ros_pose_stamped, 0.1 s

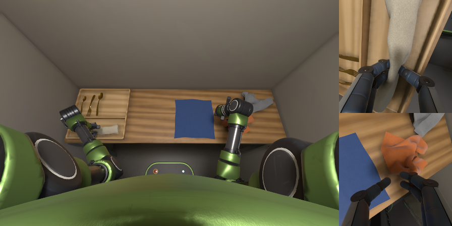R 420 -326 124, 13 -38 -92, -35 -88 31, 18, tips 0 -19 145, 12 17 147, -12 17 147. L 362 463 37, 26 -1 -97, -96 -13 -25, 0, tips 0 7 143, 12 -7 146, -12 -6 147. Base. Head 0 66. Camera 92 1 916, 41 0 -91, 0 -100 0
right_pose: {position: {x: 0.4199, y: -0.3262, z: 0.1244}, orientation: {x: 0.966, y: -0.163, z: 0.095, w: 0.179}}
right_gripper: {position: 0.0184}
right_thumb: {thumb_x: 0.0000, thumb_y: -0.0185, thumb_z: 0.1451}
right_index: {index_x: 0.0115, index_y: 0.0171, index_z: 0.1465}
right_middle: {middle_x: -0.0115, middle_y: 0.0169, middle_z: 0.1466}
left_pose: {position: {x: 0.3622, y: 0.4626, z: 0.0370}, orientation: {x: -0.744, y: 0.656, z: -0.101, w: 0.082}}
left_gripper: {position: 0.0000}
left_thumb: {thumb_x: 0.0000, thumb_y: 0.0070, thumb_z: 0.1431}
left_index: {index_x: 0.0115, index_y: -0.0075, index_z: 0.1457}
left_middle: {middle_x: -0.0115, middle_y: -0.0055, middle_z: 0.1472}
base: {forward: 0.0000, left: 0.0000, turn_left: 0.000}
head: {pan: 0.001, tilt: 1.150}

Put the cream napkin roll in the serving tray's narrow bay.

right_pose: {position: {x: 0.4200, y: -0.3262, z: 0.1244}, orientation: {x: 0.966, y: -0.163, z: 0.095, w: 0.178}}
right_thumb: {thumb_x: 0.0000, thumb_y: -0.0185, thumb_z: 0.1455}
right_index: {index_x: 0.0115, index_y: 0.0170, index_z: 0.1463}
right_middle: {middle_x: -0.0115, middle_y: 0.0168, middle_z: 0.1467}
left_pose: {position: {x: 0.3576, y: 0.4632, z: 0.0350}, orientation: {x: -0.745, y: 0.656, z: -0.097, w: 0.078}}
left_thumb: {thumb_x: 0.0000, thumb_y: -0.0087, thumb_z: 0.1351}
left_index: {index_x: 0.0115, index_y: 0.0061, index_z: 0.1389}
left_middle: {middle_x: -0.0115, middle_y: 0.0121, middle_z: 0.1383}
base: {forward: 0.0000, left: -0.0001, turn_left: 0.000}
head: {pan: 0.002, tilt: 1.149}
